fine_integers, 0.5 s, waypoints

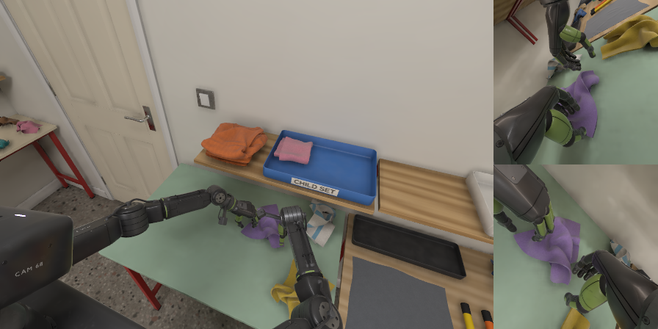R 592 -242 77, -24 -3 -97, 96 15 -25, 40, tips 15 19 124, 21 74 125, 4 75 125, -13 75 122, -27 77 109. L 607 -89 56, 3 -6 -100, -47 88 -6, 33, tips 15 -23 124, 21 -70 125, 4 -71 125, -13 -72 122, -28 -74 109. Base. Camera 65 -306 923, 69 28 -67, 38 -92 0
59239,-24167,7741,-19306,-22482,2761,4020,1535,1909,12384,2077,7407,12511,383,7450,12533,-1268,7507,12177,-2707,7693,10871,60720,-8883,5593,-7561,30364,-1003,3300,1460,-2263,12412,2078,-7048,12515,405,-7077,12534,-1287,-7157,12197,-2796,-7360,10896,0,0,0

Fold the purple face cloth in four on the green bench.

59201,-24132,6791,-19350,-22496,2758,4066,1547,1883,12388,2075,7458,12487,383,7461,12582,-1271,7572,12171,-2710,7696,10869,61010,-8929,4608,-7637,30267,-1026,3319,1453,-2246,12413,2075,-7053,12513,408,-7126,12533,-1284,-7162,12194,-2792,-7376,10896,-17,2,-1
